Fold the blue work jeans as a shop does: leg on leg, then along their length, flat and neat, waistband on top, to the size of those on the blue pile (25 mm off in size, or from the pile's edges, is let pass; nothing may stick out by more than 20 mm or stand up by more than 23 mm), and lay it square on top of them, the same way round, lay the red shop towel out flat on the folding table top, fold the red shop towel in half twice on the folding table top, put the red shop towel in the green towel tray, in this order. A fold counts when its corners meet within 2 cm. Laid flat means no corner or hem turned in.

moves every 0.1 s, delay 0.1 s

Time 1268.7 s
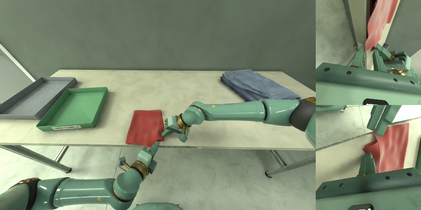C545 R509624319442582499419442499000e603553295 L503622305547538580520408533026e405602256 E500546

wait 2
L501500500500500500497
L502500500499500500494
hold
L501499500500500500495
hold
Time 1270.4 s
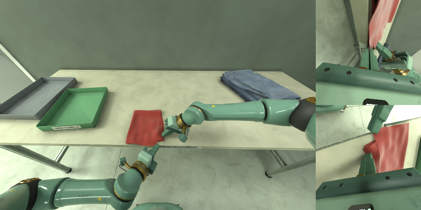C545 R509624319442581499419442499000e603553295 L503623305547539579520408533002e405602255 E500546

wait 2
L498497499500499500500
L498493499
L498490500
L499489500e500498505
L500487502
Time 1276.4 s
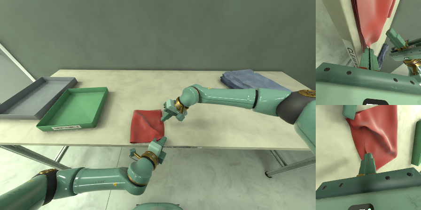C545 R506616339442581499419442499000e594551300 L512621313546539580520408534002e414603262 E500546

R487502517
R487503516
R488503514
R489504512
R493509510
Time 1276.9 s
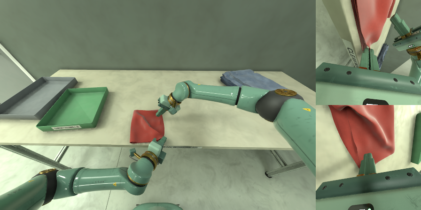C545 R500617348442581499419442499000e584553304 L512621313546539580520408534002e414603262 E500546

R496514508
R498510505
R499504502
hold
hold
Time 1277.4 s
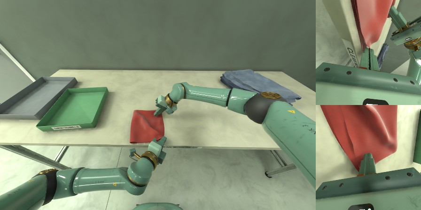C545 R498621351442581499419442499000e580556304 L512621313546539580520408534002e414603262 E500546

R501501499
R502503499
R502504500
R502504500
hold
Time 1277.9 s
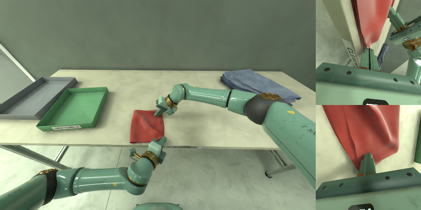C545 R498623351442581499419442499000e580557304 L512621313546539580520408534002e414603262 E500546

hold
R501502502
R501502503
R501502503
R501502504
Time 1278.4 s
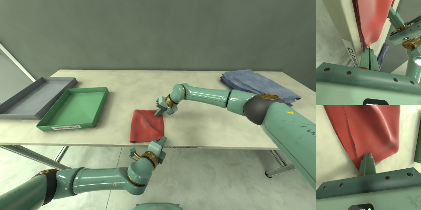C545 R499623352442581499419442499000e580557304 L512621313546539580520408533002e414603262 E500546

R501502505
R502502504
R502502504
R502502504
R502502504
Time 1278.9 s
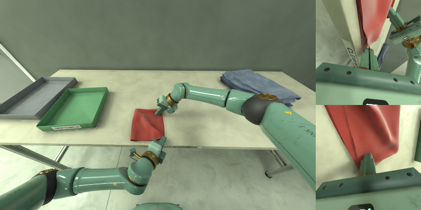C545 R499623354442581499419442499000e579557304 L512621313546539580520408533002e414603262 E500546

R502502504
R502502505
R501503504
hold
hold
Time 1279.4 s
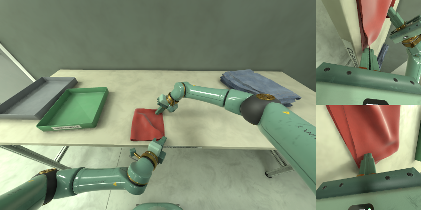C545 R500623355442581499419442499000e578558304 L512621313546539580520408533002e414603263 E500546

L501500499
L501498499
L500497499
hold
L499499498
L499500497
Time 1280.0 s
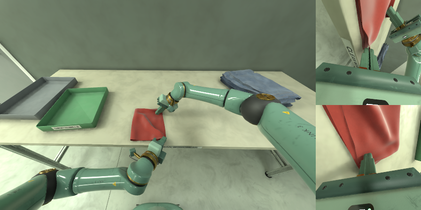C545 R500623355442581499419442499000e578558304 L512620313546539579520408534002e414603262 E500546

L499500496
L500500496
L500501496
L500501497
L500501498
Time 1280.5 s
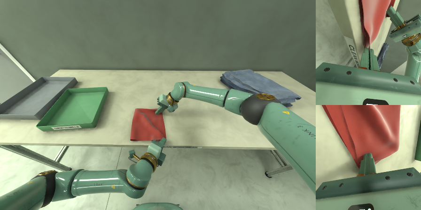C545 R500623355442581499419442499000e578558304 L511620311546539580520408534002e414604261 E500546

hold
hold
hold
R502496500
R504490500
R507488498
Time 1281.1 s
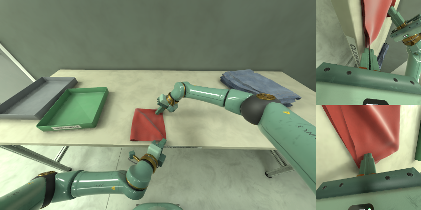C545 R500622355442581499419442499000e579556304 L511620310546539579520408534002e414604260 E500546

R510490496
R514493496500499500500
R518495496
R522497495
R523498494
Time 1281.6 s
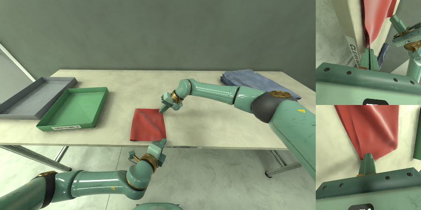C545 R508618353442581499419442498000e588554302 L511620310546539579520408534002e414604260 E500546

R515498496
R505499498
R500500499500500499500
hold
hold
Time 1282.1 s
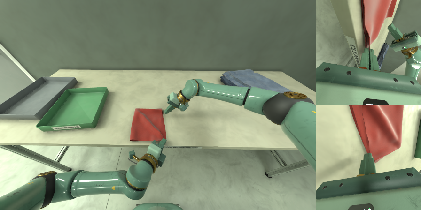C545 R513618352443582499418443498000e591553301 L511620311546539579520408534002e414604260 E500546

R503499490
R506499480
R508499475e521494492
R508500475
R508500475
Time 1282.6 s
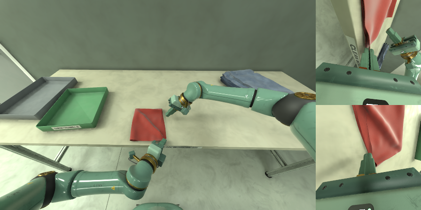C545 R515617344443582500418443498000e599551298 L511620310546539579520408534002e414604261 E500546

R507499475
R507499474
R506499476
R504500485
hold
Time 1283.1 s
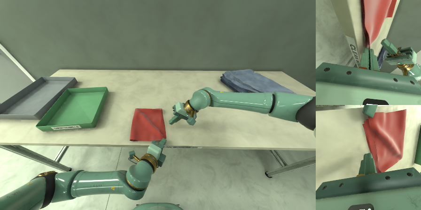C545 R519617332443582500418443498000e607550293 L511620310546539579520408534002e414604261 E500546

R500500499
hold
R499499500
R496497504 L500497500
R492496508 L501495501
R489496509 L501495502
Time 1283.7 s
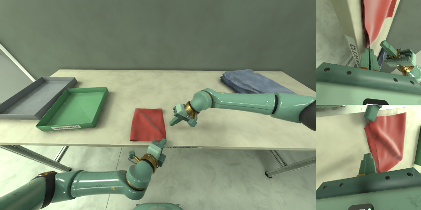C545 R518616333443582499418443498000e606549294 L511619311546539579520408534002e414604261 E500546

R489496509 L500497503501500500500
R489497509500500501500 L500498503
R489498509 L501500503
R489499508 L502500504
R489499508 L502499505
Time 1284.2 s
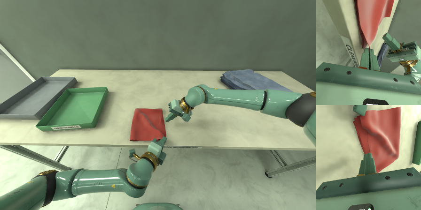C545 R512615337442581499419442498000e600550298 L512619312546539580520408533002e414604262 E500546

R489499508 L502499505
R488500509 L502500504
R487502509 L501500503
R487503508 L501500502
R490505506 L500501501
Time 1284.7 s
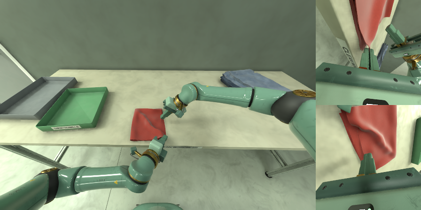C545 R506616342442581499419442498000e592552301 L513619315546539580520408533002e415603263 E500546

R493506504500501500500 L500502501
R496509501 L500504501
R498511500500500500500 L499504500
R500508499 L499503499
hold
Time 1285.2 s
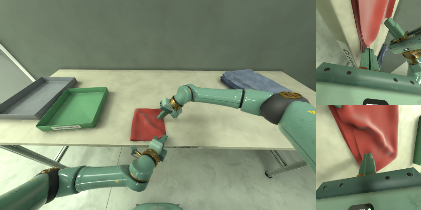C545 R503620343442581498419442499000e589555301 L513620315546538580520408533002e415603263 E500546

R500500500
hold
hold
R500501499
R500503499
R500505499
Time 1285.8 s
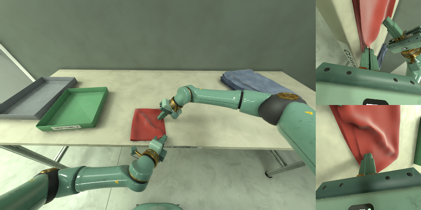C545 R503621343442581499419442499000e589555301 L513620315547538580519408533002e415603263 E500546

R501505500 L500502499e500497502
hold
hold
L500502500
hold
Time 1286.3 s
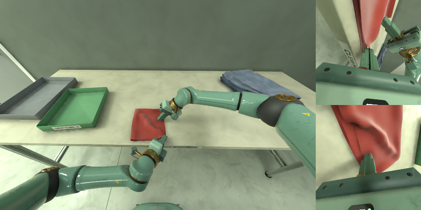C545 R503623344442581499419442499000e589556302 L513621315546538580519407533002e415603264 E500546

hold
R500501500
R500502500
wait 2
R500502502
R499502504
R499502506
R499502507
R500502507
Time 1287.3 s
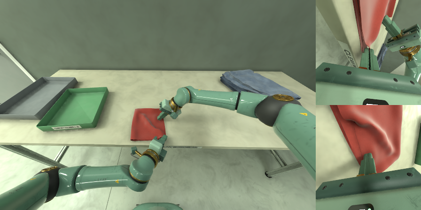C545 R503623346442581498419442499000e587556302 L513621316546538580519407533002e415603264 E500546

R500502507
R499502507
R499501508
R500501507
R500501507
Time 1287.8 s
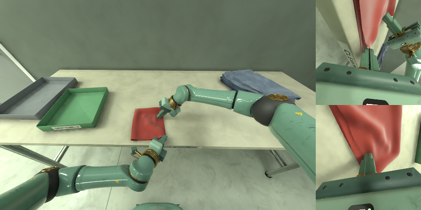C545 R502623349442581498419442499000e585557303 L513621316546538580519407533002e415603264 E500546

R500501506
R500501506
R500501504
hold
hold
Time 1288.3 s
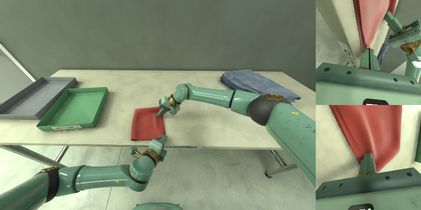C545 R502623351442581498419442499000e583557303 L513621316546538580519407533002e415603264 E500546

hold
R501497501
R500492501
R500489501500503500500
R500489501500505500500
R500491502500509500500
R499492504500513500500
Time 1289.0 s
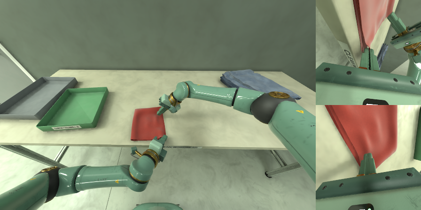C545 R502619352442581502419442503000e585554303 L513621315546538580519407533002e415603264 E500546

R500493506500515500500
R501493508501515500500
R501494509501515500500
R501495509500515500500e500488502
R501497509500515500500
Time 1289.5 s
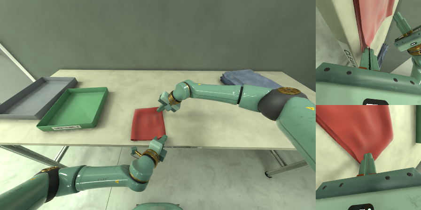C545 R502615355445581518422442525000e587549303 L513621315546538580519407533002e415603264 E500546

R501497510500515500500
R502499511500515500500
R502499513500515500500
R502501513500515500500
R502501512500514500500
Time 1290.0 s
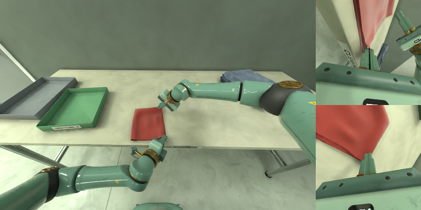C545 R503615361451581532432442545000e585546304 L513621315546538580519407533002e415603264 E500546

R502503509501508500500
R502506506501503499500
R502510505
R501511505
R500510506
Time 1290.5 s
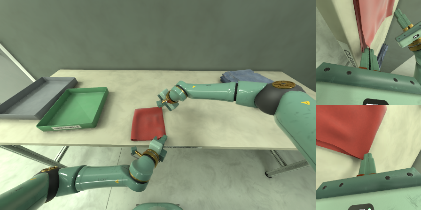C545 R504618365456582537437442551000e582549305 L513621315546538580519407533002e415603264 E500546

R500508506
R500509505
R500509504
R499505502
hold
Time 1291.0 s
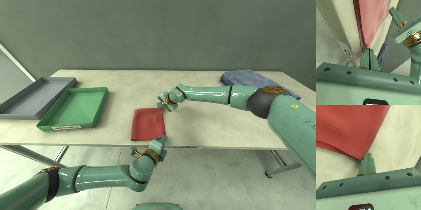C545 R504623368456582537437442551000e580552305 L513621315546538580519407533002e415603264 E500546

R500500500
hold
L500501499499500500514
L500500500499500501508
L501500499498500501507
L501497500
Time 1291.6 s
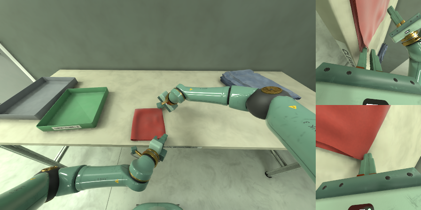C545 R504623368456582537437442551000e580552305 L513620316546538580520408533008e415603264 E500546

L501498500498500500507
L501497501
L500498500
L500497498
L499497495
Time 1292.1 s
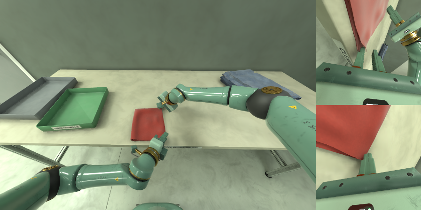C545 R504623368456582537437442551000e580552305 L513618316546539580520408534021e416603264 E500546

L497498493
L496499493500500500503
L497499493
L498498493
L499498494
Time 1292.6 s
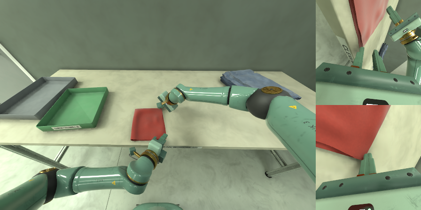C545 R504623368456582537437442551000e580552305 L512617312546539579520408534024e414603262 E500546

L499498495
L499498494
L498497493500500500504
L498497494
L499497495
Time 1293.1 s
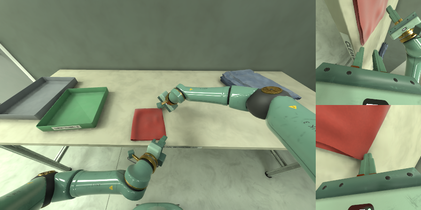C545 R504623368456582537437442551000e580552305 L511616309546539579520408534024e413604260 E500546

L500498496
L500499498500500500504
L500499500500500500497
hold
hold
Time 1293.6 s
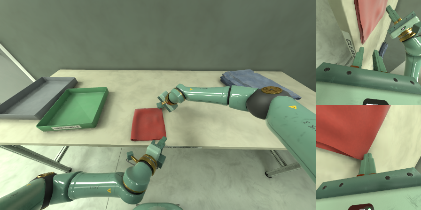C545 R504623368456582537437442551000e580552305 L511615308546539579520408534025e413604260 E500546

hold
R502491499
R506482497499500501500
R515480494
R523484491
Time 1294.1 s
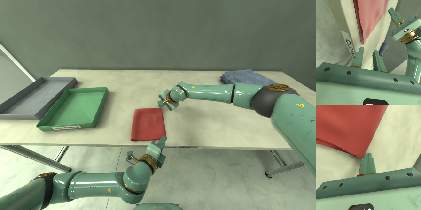C545 R507617367455581537437442552000e584548304 L511615308546539579520408534025e413604260 E500546

R525489488500496500500
R521492487500492500500
R517493485500488500500
R515493483500485500500
R514495480499484500500
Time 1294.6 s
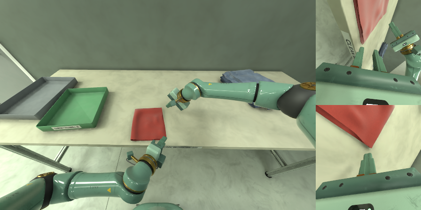C545 R518613360450581529430442541000e597545299 L511615308546539579520408534025e413604260 E500546

R513496477499484500500
R512497475500484500500
R510498475500485501500
R506499484499491501500
R502500493499496500500
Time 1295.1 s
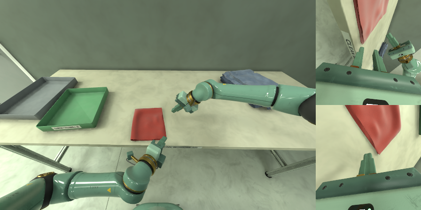C545 R524611349443581516422441522000e606546295 L511615308546539579520408534025e413604260 E500546

hold
hold
R500499500
R498495500e499498499 L501496499e501500494
R498489500501500500500e498495497 L501489499e503497484
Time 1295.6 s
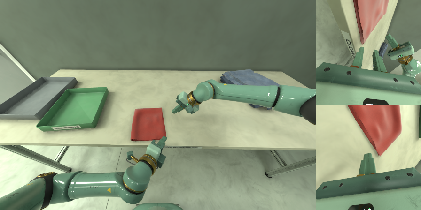C545 R523611349444581515422442522000e606546294 L511615308546539579520408534025e414604259 E500546

R499482499e498490495 L501482499e504491478
R500476498e498485494 L500477499501500501500e504486478
R500472499e498482494 L500472499e505485479
R500473500e497481494 L500473499e504484483
R500477500e497482495 L500477499e503482487
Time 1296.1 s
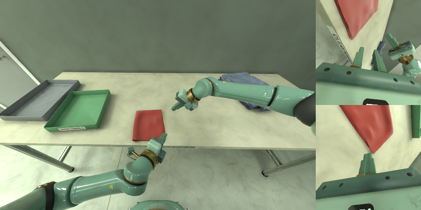C545 R523609353444581515422442521000e605548296 L511613313546539579521408534025e416609253 E500546

R500478500e497482495 L499478500e502481488
R500478499e496482495 L500478500e502481489
R500479500e496482496 L500479499e502481489
R500479500e496482496 L500478499e503481490
R500479500e497482496 L500478500e503481490
